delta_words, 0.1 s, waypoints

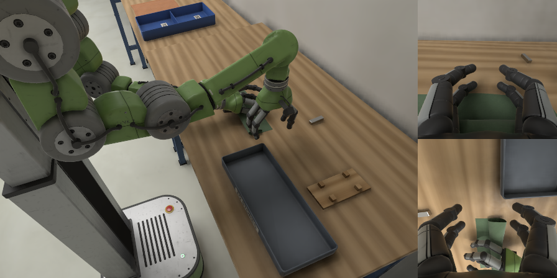R 142 570 569, 0 100 0, -95 0 -32, 90, tips 19 -53 147, 18 53 147, -18 53 147, -18 -53 146. L 138 601 740, 92 27 30, 31 0 -95, 40, tips 18 28 147, 18 -28 147, -18 -27 147, -18 27 146. Base. Camera 1498, -6 73 68, 100 8 0

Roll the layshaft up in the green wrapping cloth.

R away 1 open 1t500501500i500500500m500500500r500500500 L right 8 down 2 away 3 ccw 1 close 1t500500500i500500500m500500500r500500500 B500500500
